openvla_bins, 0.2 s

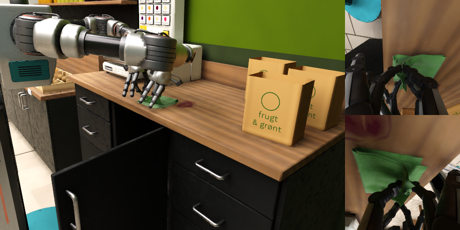R -73 -74 1232, -27 84 48, -40 35 -85, 0, tips 0 -8 145, 23 99 133, 0 10 147, -23 102 129. L -138 -109 1265, 14 98 17, 70 -22 68, 0, tips 0 9 145, 23 -86 142, 0 -6 148, -23 -77 146. Base. Camera 1264, 2 -94 -34

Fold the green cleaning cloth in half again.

128 128 128 128 128 128 0 128 131 127 128 126 129 128 123 126 128 125 129 128 128 128 128 128 128 0 128 128 128 128 128 128 128 128 128 128 128 128 128 128 128
